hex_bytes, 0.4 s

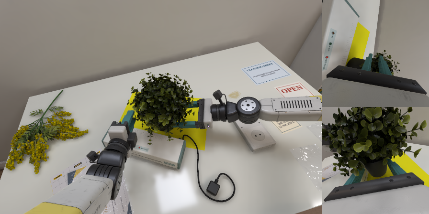R 1 560 408, -95 26 19, 19 -1 98, 80. L -162 497 365, 7 32 94, 2 -95 32, 23. Camera 678, -8 77 63, 99 10 0

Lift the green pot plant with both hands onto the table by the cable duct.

80A8297DA80080080045D7E581C82B800800800FFF
